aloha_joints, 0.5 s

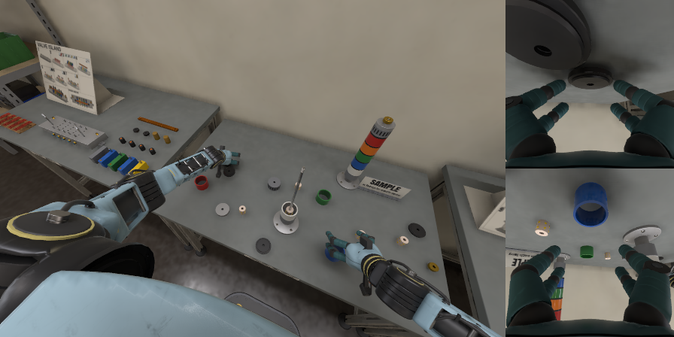R joints 28 63 -74 126 5 -47 -29, 419 -148 112, 62 29 -73, -42 91 0, 80, tips 18 -48 131, 19 48 131, -19 48 131, -19 -48 131. L joints 36 34 -49 48 26 -26 -50, 649 399 22, 68 14 -72, -21 98 0, 59, tips 18 38 120, 19 -38 120, -19 -38 120, -19 38 120. Torso joints 754. Base. Camera 123 31 709, 57 26 -78, 41 -91 0
[0.634, 0.599, -0.863, 0.844, 0.448, -0.451, -0.877, 0.53, 0.018, 0.038, 0.120, 0.019, -0.038, 0.120, -0.019, -0.038, 0.120, -0.019, 0.038, 0.120, 0.489, 1.094, -1.297, 2.207, 0.089, -0.812, -0.499, 0.71, 0.018, -0.048, 0.131, 0.019, 0.048, 0.131, -0.019, 0.048, 0.131, -0.019, -0.048, 0.131, 0.754, 0.000, 0.000, 0.000]

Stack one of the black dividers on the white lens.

[0.625, 0.633, -0.855, 0.914, 0.449, -0.492, -0.865, 0.53, 0.018, 0.038, 0.119, 0.019, -0.038, 0.119, -0.019, -0.038, 0.121, -0.019, 0.038, 0.120, 0.489, 1.094, -1.297, 2.206, 0.088, -0.812, -0.499, 0.72, 0.018, -0.048, 0.131, 0.019, 0.048, 0.131, -0.019, 0.047, 0.131, -0.019, -0.047, 0.131, 0.754, 0.000, 0.000, 0.000]
